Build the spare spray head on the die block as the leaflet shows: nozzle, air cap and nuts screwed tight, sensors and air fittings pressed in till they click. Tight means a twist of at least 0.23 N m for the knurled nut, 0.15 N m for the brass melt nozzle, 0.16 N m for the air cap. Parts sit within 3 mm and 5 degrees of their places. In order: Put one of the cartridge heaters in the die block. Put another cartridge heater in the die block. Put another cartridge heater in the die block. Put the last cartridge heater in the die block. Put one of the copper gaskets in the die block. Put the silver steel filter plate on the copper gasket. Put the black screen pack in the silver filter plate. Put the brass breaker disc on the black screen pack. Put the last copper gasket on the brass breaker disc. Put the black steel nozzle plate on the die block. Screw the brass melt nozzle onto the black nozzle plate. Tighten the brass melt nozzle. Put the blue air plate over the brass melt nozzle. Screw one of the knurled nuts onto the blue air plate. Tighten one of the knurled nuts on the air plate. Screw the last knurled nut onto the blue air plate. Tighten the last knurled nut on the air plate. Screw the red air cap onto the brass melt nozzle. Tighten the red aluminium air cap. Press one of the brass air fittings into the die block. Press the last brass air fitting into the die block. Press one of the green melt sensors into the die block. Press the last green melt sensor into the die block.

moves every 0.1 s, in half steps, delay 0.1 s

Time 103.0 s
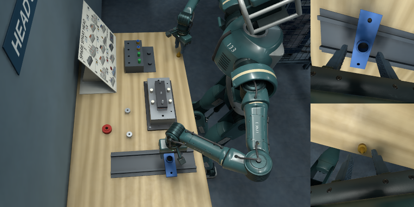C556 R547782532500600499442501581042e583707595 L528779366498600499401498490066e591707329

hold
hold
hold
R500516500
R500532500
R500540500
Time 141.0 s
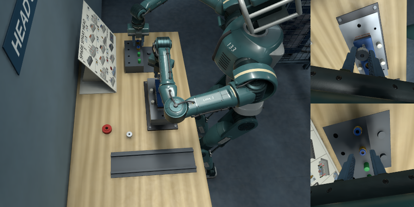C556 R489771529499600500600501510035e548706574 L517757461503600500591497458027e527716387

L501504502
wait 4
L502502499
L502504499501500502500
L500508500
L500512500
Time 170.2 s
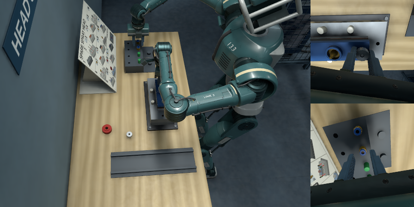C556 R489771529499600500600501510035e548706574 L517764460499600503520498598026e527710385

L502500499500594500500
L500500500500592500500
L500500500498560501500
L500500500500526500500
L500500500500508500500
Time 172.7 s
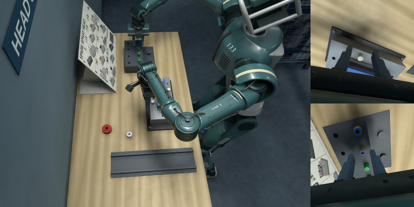C556 R489771529499600500600501510035e548706574 L498768429498600502458498591045e537711363

L458538430500404500500
L458536430500404500500e517512480
L460536432498404501500e512512487
L462538435498408501500e511510488
L463536439500422500500
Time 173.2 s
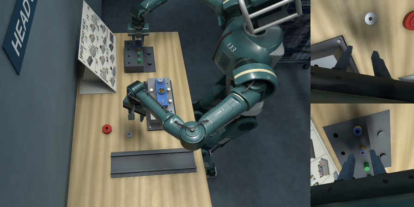C556 R489771529499600500600501510035e548706574 L488778410498600500404498526045e541715358

L466532442500442500500
L476524457500468500500
L485516473
L492508488
hold
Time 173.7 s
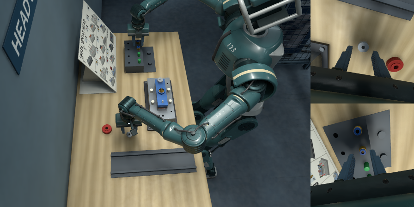C556 R489771529499600500600501510035e548706574 L481784399498600499400498491045e542717358

hold
hold
L501516502
L501532502
L501538502
L501530502
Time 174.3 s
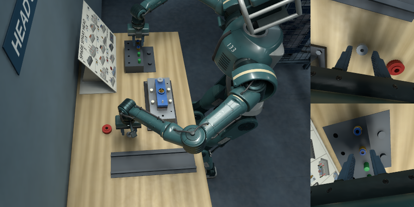C556 R489771529499600500600501510035e548706574 L481789399498600499400498491045e542720359

L501518502
hold
hold
L500500500500500500460
L500500500500500500460
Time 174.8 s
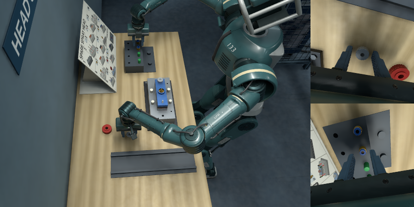C556 R489771529499600500600501510035e548706574 L481792399498600499400498492045e542721359

L500500500500500500460
hold
hold
hold
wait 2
L504480502500498500500
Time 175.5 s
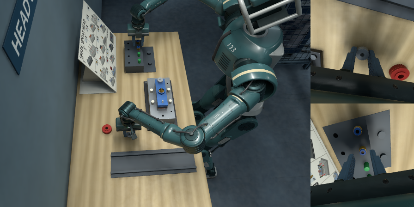C556 R489771529499600500600501510035e548706574 L481792399498600499400498492027e542721359

L511458506500492500500
L523444517500464500500
L536442527500432500500
L546446532500412500500e510478484
L549448535500404500500e506480489
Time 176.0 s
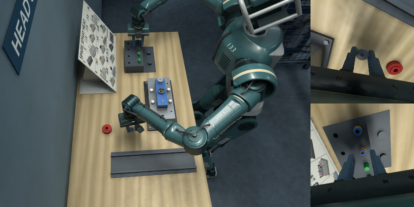C556 R489771529499600500600501510035e548706574 L487780403498600498409497460027e545716355

L548454538502400499500e503486495
L548456540502400499500e502488496
L551456541502398499500
L552456539500398500500
L551456538500400500500
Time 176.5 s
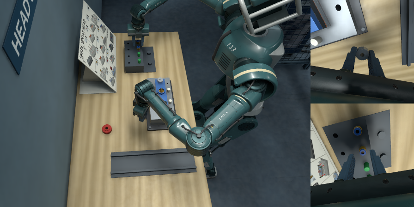C556 R489771529499600500600501510035e548706574 L501768413500600498474498403027e545713353

L550458539502400499500
L551460541502400499500e491486508
L552462542502402499500e489486509
L552468542500414500500e485486516
L548478540500432500500
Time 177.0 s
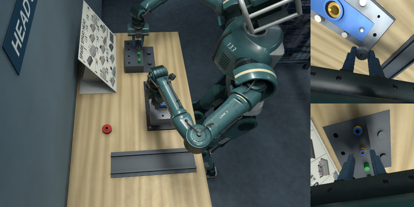C556 R489771529499600500600501510035e548706574 L514758424501600499558498419027e543710356

L535496528502458499500
L519510516502482499500
L507512505
hold
L500502500
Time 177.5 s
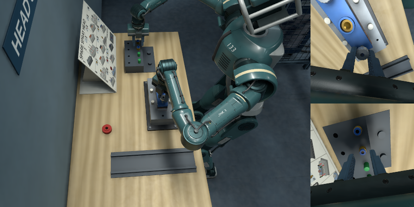C556 R489771529499600500600501510035e548706574 L520758430502600499577498436027e542711358

hold
hold
hold
L499500498
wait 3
L497502500
L497506500
L500510500499500498500
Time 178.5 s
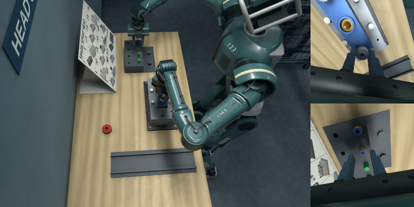C556 R489771529499600500600501510035e548706574 L520758429502600499577498436027e542711357

L502512499
L502512499
L500512500
L500508500
hold
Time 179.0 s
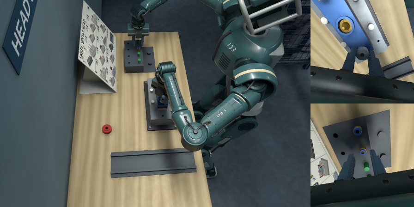C556 R489771529499600500600501510035e548706574 L520761429503600499577497436027e542713358

hold
L500504500
L500508500500508500500
L500508500500546500500
L500506500500588500500
L500506500500610500500
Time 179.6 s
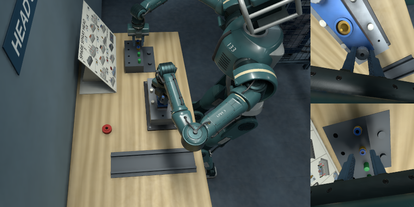C556 R490771529499600500600501510035e548706574 L520762429502600499561498421027e542713358

L500506500500614500500e500496500
L500506500500616500500
L500506500500616500500
L500504500500616500500
L500504500500616500500e498490501
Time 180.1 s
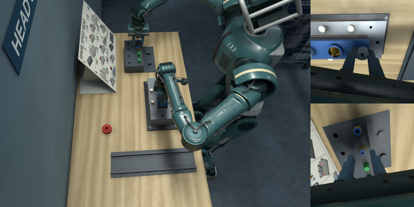C556 R490771529499600500600501510035e548706574 L520762429500600497465497406027e542712358

L500504500500616500500
L501504502500616500500
L500504500499616498500
L500504500499616498500
L500502500500614500500
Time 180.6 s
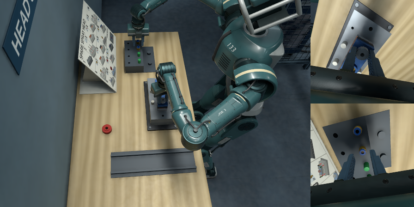C556 R490771529499600500600501510035e548706574 L520762429498600498402498482027e541711358

L500502500500616500500e500494500
L500502500500616500500
L502502499500616500500
L502502499500614500500
L502502499500616500500e500490500
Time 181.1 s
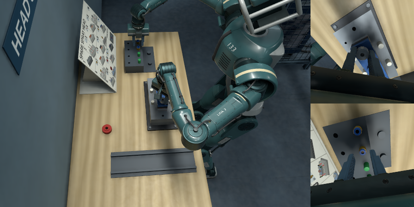C556 R489771529499600500600501510035e548706574 L519762429497600501435498576027e542710357

L502502499499616498500
L502502499499614498500
L500502497500614500500
L500502497500616500500
L500502497499616498500
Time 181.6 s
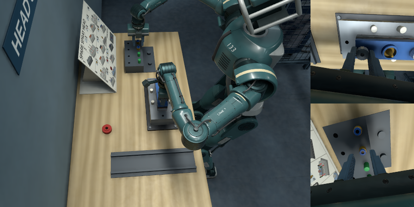C556 R489771529499600500600501510035e548706574 L520762430500600503531498595027e542709357

L500502497499606498500e498492501
L502500499500568500500
L502500499500528500500
hold
hold
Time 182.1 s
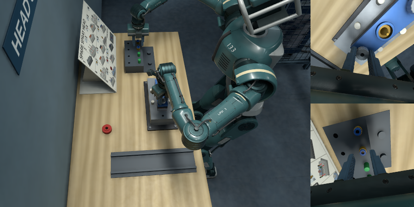C556 R489771529499600500600501510035e548707574 L520762430501600502581498559027e542708357

L502502499500500500515
L502502499500500500509
hold
L500500500500498500500
L498498501500490500500
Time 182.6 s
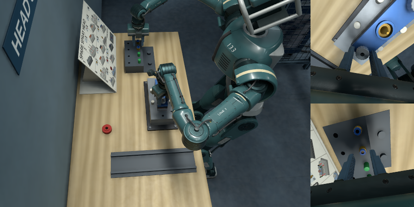C556 R489771529499600500600501510035e548706574 L520763429501600502581498559036e542708357

L498500501500450500500
L498500501500406500500
L501500502500382500500
L501500502500376500500
L501500502500376500500e500502500
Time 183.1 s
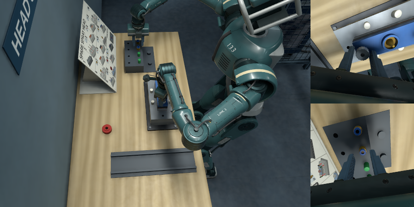C556 R489771529499600500600501510035e548706574 L520762429500600503527498596036e542710357

L500500500500374500500
L498500501500374500500
L498500501500374500500e498498501
L498500501500376500500
L500500500500376500500
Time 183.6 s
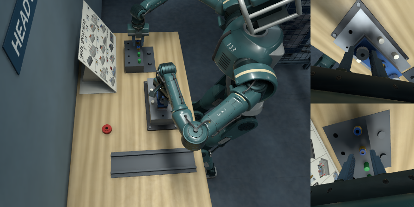C556 R489771529499600500600501510035e548706574 L519762429497600501424497565036e542710357

L500502500500376500500
L499500498500376500500
L497500500500376500500e500502500
L497500500500376500500
L497500500500374500500
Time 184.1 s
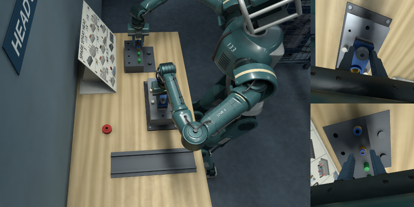C556 R489771529499600500600501510035e548706574 L520763429498600498408497461036e542711358

L500502500500374500500
L500500500500376500500e498498501
L500500500500378500500
L499498498500376500500
L502500499500376500500
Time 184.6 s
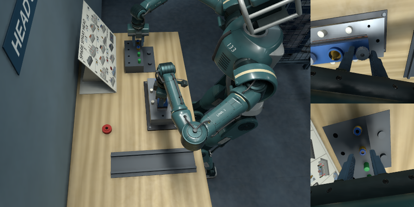C556 R489771529499600500600501510035e548706574 L520763429501600497494497400036e541712358

L502500499501374502500
L502500499501376502500e503502497
L500500497500376500500
L500500497500384500464
L500502500500424500500
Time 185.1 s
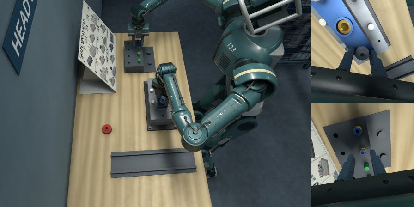C556 R489771529499600500600501510035e548706574 L520763429502600499587498451035e542714357

hold
hold
L500500500500500500500
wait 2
L498500501500550500500
L498500501500600500500e498494501
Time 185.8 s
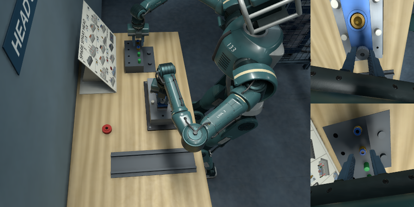C556 R489771529499600500600501510035e548706574 L520763429502600500595498470027e542714357

L498500501500624500500
L498500501500624500500
L500500503500624500500e498494501
L501500502500624500500
L501500502499624498500
